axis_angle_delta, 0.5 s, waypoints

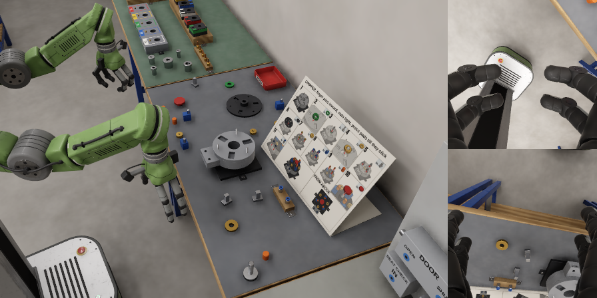R 419 -400 190, 1 0 -100, -7 100 0, 126, tips 18 -74 147, 18 74 147, -18 74 147, -18 -74 147. L 469 129 190, 1 0 -100, 55 -84 0, 42, tips 18 29 130, 18 -29 131, -18 -29 131, -18 29 131. Base. Camera 234 -1064 1012, 35 63 -70, 87 -49 -1

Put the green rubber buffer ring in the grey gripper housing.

right position: 0.5 0.1 -0.2; rotation: 0.04 0.41 -0.91 0.8
left position: 0.5 0.1 -0.2; rotation: -0.07 1.00 0.02 0.3; gripper: 4.2; thumb: 0.0 0.0 0.0; index: 0.0 0.0 -0.1; middle: 0.0 0.0 -0.1; ring: 0.0 0.0 -0.1
base: 9.0 0.5 -3.0
